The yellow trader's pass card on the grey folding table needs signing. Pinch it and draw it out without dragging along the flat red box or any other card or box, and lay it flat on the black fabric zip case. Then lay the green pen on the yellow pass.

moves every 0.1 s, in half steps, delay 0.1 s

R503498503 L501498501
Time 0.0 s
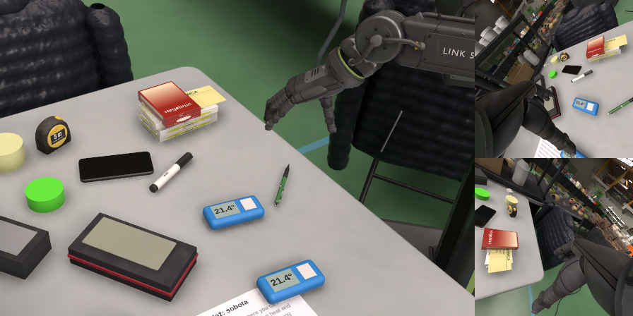C539 R513631573500600500402500518081t513490603i518589604m503589605r489590602l476588586e583588630 L537641450500600500598500483081t513510603i518411604m503410605r489410602l476412586e629592416

hold
Li501500500r500509501l500502501
Lm501500500r500536496l502520506
Li502500500m502500500r502554473l505545497
Lr502544457l506552473
Lr502521462l504533460
Ll502511468
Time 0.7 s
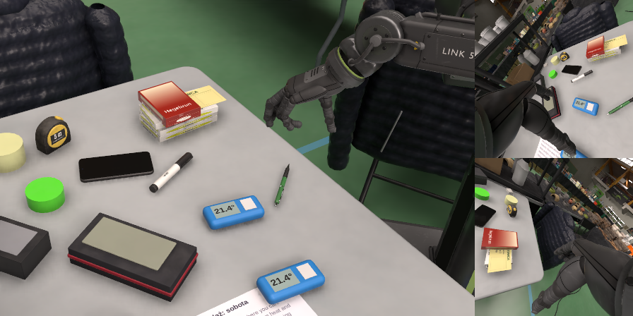C539 R513631573500600500402500518081t513490603i518589604m503589605r489590602l476588586e583588630 L537641450500600500598500483081t513510603i520411604m505411605r491466570l482465574e629592416

Ll500500488
Li500501500r500499495l500499496
L499504504t500494501i500509501m500506500
L489512509t500489501i500514501m500512500
L476524516494506500500t500488501i500514501m500512500
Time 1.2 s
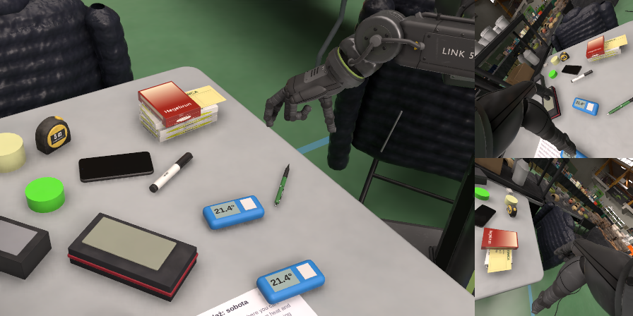C539 R513631573500600500402500518081t513490603i518589604m503589605r489590602l476588586e583588630 L537641451500600500598500483080t513507604i520417605m505414605r491466556l482467551e628592416

L462536525487514502500t500488500i500512500m500512500
R501500501 L455546532479522502500t500488500i500511500m500512500
L454548536472528503500t500487500i500510500m500512500
L456548541469532504500t500487500i500511500m500512500
L460548545468534505500t500489500i500506500m500511500
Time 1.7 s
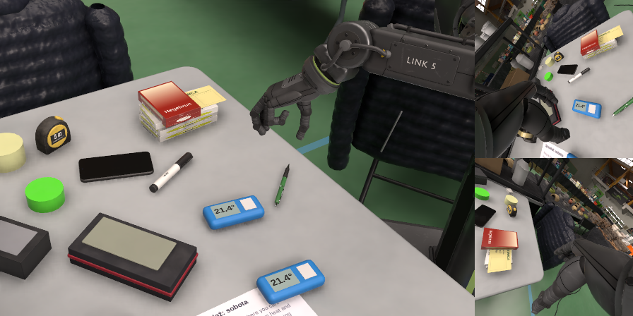C539 R513631573500600500402500518081t513490603i518589604m503589605r489590602l476588586e583588630 L528650456499599487595497469041t513488605i520436606m505433605r491466555l482467550e612604414

L463548548466536504500t500497500i500505500m500505500
L464548549466536504500t500497500m500504500e409652529
L467546555466534504500i500503499m500502499e416628539
L470546560465534502500t501490498i500506499m500505499r500500499l500500498e422592544
L475542564465536502500t500498500i500501500m500501500r500501500l501500500e427554544
